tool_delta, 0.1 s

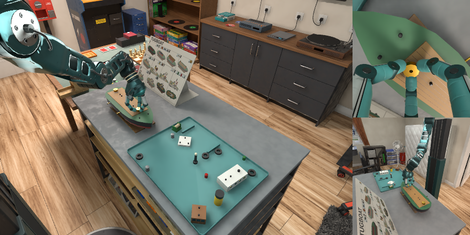R -189 649 883, 0 100 0, -82 -1 58, 18, tips 0 -18 152, 16 9 152, -14 8 152. Base. Camera 1586, 0 63 78, 100 0 0

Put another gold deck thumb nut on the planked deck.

R501500501500500517486t500501499i498499499m502498499 B500500500
